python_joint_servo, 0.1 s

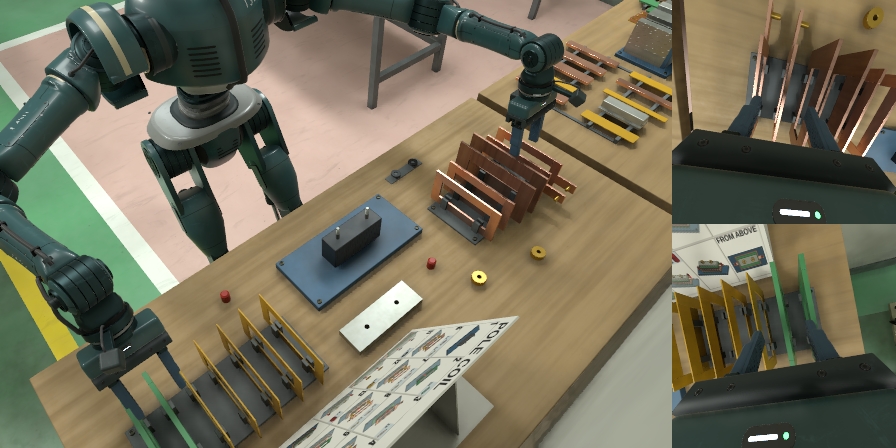R joints 60 68 -54 85 71 -67 14, 569 -463 132, 50 0 -87, 0 -100 0, 58. L joints 74 46 -59 58 69 -91 7, 602 423 129, 17 0 -99, 0 -100 0, 61. Torso joints 416. Base. Camera 941 -453 868, -46 43 -78, 67 75 1
right.servo_j([1.044, 1.184, -0.949, 1.479, 1.247, -1.172, 0.244])
right.gripper.move(0.058)
left.servo_j([1.289, 0.810, -1.026, 1.019, 1.205, -1.581, 0.120])
left.gripper.move(0.061)
torso.move(0.416)
base.move(0.000, 0.000, 0.000)

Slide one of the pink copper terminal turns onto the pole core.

right.servo_j([1.037, 1.184, -0.950, 1.479, 1.243, -1.159, 0.246])
right.gripper.move(0.028)
left.servo_j([1.281, 0.813, -1.024, 1.026, 1.203, -1.569, 0.123])
left.gripper.move(0.026)
